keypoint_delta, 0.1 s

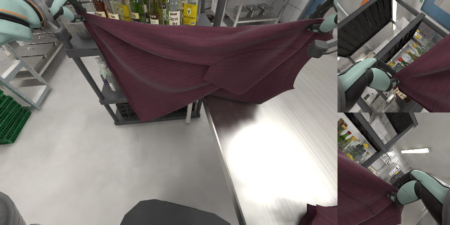R 329 155 354, 15 73 67, 15 -68 71, 0, tips 13 37 102, 17 48 105, 5 48 104. L -267 155 476, 14 73 67, -15 68 -71, 0, tips 14 -40 102, 18 -50 106, 2 -42 103. Base. Head 12 42. Camera 468, -3 81 59, 100 4 0

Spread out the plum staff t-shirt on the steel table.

R471498508500501499500501499t504526484i500479489m500489495 L471498508500501499500502499t504475484i498524488m502506497 B500500500
